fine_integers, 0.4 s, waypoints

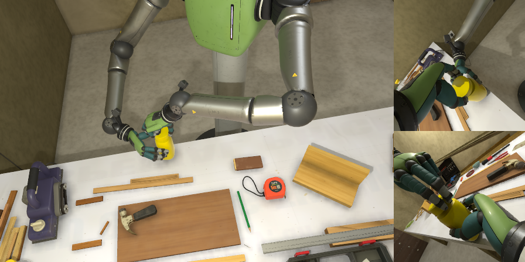R 455 -45 78, -62 76 -21, 77 63 0, 65, tips 15 9 125, 21 91 128, 4 87 126, -13 87 122, -28 90 109. L 455 -43 149, 0 1 -100, -35 94 1, 51, tips 14 -13 124, 24 -79 125, 6 -78 125, -10 -42 56, -22 -41 51. Camera 879 439 1019, -46 -35 -82, -51 86 -7
45502,-4506,7780,-7793,-16495,-6355,6472,1493,896,12452,2106,9062,12815,416,8675,12574,-1253,8732,12198,-2803,9004,10884,45530,-4271,14855,-5644,30893,125,5068,1393,-1302,12430,2357,-7907,12523,616,-7832,12527,-1005,-4210,5603,-2186,-4146,5082

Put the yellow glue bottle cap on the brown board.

45528,-4500,7781,-7828,-16480,-6350,4975,1741,5209,11355,2114,8175,12808,396,6973,12222,-1237,8250,12184,-2801,9000,10886,45514,-4423,14863,-14136,28079,53,3586,1727,-3148,12139,2281,-6983,12421,602,-6880,12323,-1012,-4267,5597,-2112,-4061,5147
